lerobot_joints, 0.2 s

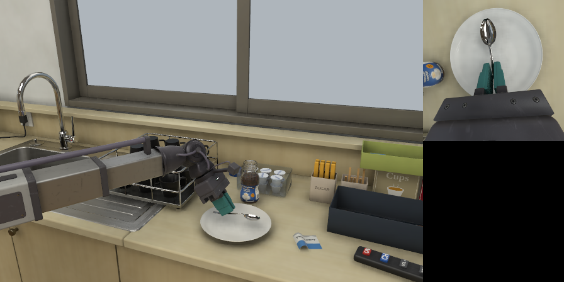R joints 33 130 130 -30 -72 -118, 606 -460 53, 0 -57 -82, -100 -1 0, 7. Torso joints 544. Camera -232 -790 565, 86 38 -33, 40 -92 -2
{"j1.pos": 32.7, "j2.pos": 129.8, "j3.pos": 129.8, "j4.pos": -30.3, "j5.pos": -71.9, "j6.pos": -118.3, "grip.pos": 7, "t1.pos": 543.6}

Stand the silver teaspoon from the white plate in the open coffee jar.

{"j1.pos": 32.5, "j2.pos": 129.2, "j3.pos": 129.2, "j4.pos": -31.0, "j5.pos": -71.6, "j6.pos": -118.0, "grip.pos": 0, "t1.pos": 572.0}
